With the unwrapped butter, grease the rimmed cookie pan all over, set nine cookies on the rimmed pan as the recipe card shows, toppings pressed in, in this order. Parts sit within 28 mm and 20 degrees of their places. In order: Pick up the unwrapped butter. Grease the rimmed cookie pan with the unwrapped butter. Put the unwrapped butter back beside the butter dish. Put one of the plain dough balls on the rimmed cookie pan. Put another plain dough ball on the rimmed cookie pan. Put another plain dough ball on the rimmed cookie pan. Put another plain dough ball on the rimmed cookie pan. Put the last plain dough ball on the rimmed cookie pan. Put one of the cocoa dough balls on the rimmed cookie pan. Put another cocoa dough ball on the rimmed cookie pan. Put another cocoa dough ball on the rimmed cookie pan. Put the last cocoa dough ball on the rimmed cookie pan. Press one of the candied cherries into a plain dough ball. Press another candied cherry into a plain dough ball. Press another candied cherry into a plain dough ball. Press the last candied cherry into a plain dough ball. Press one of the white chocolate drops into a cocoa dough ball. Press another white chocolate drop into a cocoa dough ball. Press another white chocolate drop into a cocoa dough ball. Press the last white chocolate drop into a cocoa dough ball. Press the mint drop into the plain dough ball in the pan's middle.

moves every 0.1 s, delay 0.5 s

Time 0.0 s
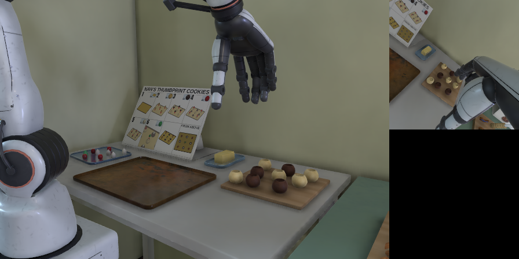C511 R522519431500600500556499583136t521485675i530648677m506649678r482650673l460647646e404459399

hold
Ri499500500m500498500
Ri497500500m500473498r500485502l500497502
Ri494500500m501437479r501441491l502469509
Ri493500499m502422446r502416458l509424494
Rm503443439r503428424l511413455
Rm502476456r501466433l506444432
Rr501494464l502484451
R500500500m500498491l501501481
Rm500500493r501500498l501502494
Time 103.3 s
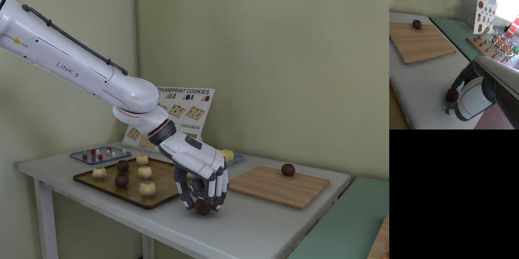C511 R504581422503599517599499486022t522536677i522597679m509561605r486557594l469555585e396473353

R501500499m500500495r500500496
Rm500500496r500501496l500501497
Rm500500496r500501496l500501497
Rm500500496r500501496l500501497
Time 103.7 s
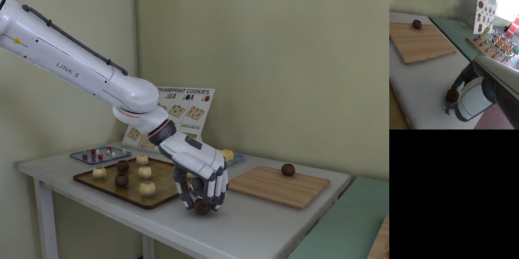C511 R504581422503599517599499486020t521536676i522594678m509561601r486557590l470556582e396473353

Rm500500496r500501496l500501497
R500493500m500501497l500501497
R500482501m500502498r499502498
R499471505
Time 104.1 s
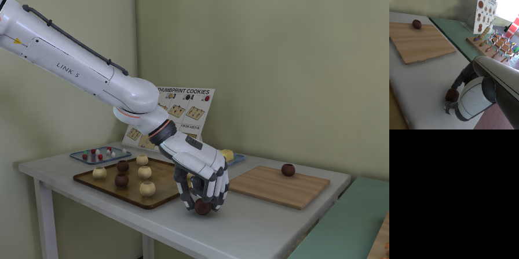C511 R504581422503599517599499486020t522536677i522594678m509561596r486557585l470557577e396473353

R496465511m500502498r499502498
R493469518496497499500
R492477522490494498500
R490486528485492497500
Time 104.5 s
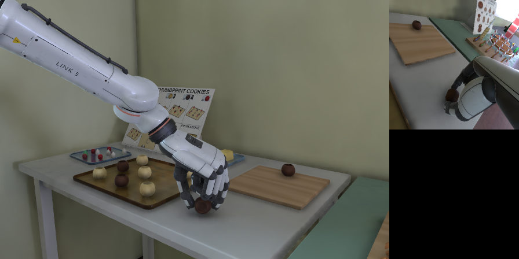C511 R504579422503599517599499486020t522537677i522595678m509562591r486558581l469559573e395473353

R488491534484491496500
R486495537484490497500
R485498539484490497500
R485500540484490497500
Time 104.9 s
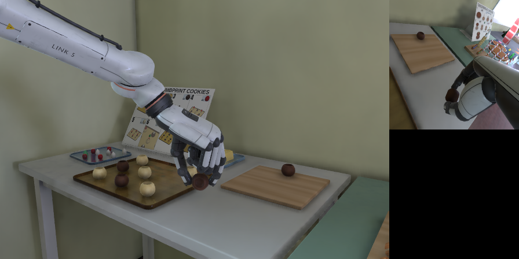C511 R502566427505599513599497489022t522537677i522595678m509564589r486560580l469559573e393474350

R485502539484491497500
R486502538484491497500
R485501538484490496500
R483501539485490496500
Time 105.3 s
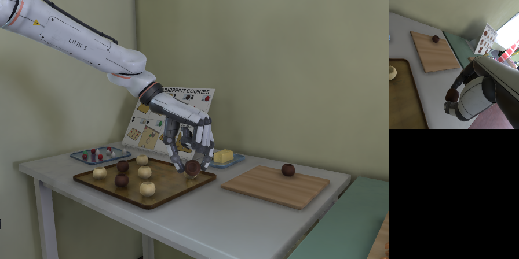C511 R497562440510599490599490504022t522537677i522595678m509564589r486560580l469559573e401473357

R482501539485491497500
R483502539484491497500
R484503539484491496500
R484503538484490496500
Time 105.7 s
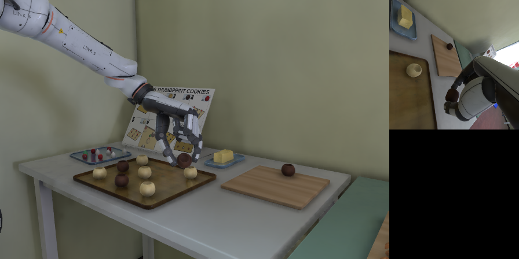C511 R491562457519593467597487520022t522537677i522595678m509564589r486560580l469559573e409474373

R484503538484490496500
R485504536485491496500
R486507533485491496500
R487511529485491497500
